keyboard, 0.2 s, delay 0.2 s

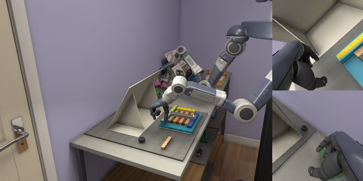R 184 433 1479, -6 97 -25, -97 0 23, 26, tips 15 18 125, 15 75 125, 6 43 74, -10 40 66, -21 39 60. L 103 503 1020, 0 100 1, 79 1 -62, 29, tips 15 -17 125, 15 -77 126, 7 -43 74, -10 -40 66, -21 -39 60. Base. Camera 596, -1 32 95, 100 4 0

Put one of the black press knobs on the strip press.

L> a25 f4 s23 q16
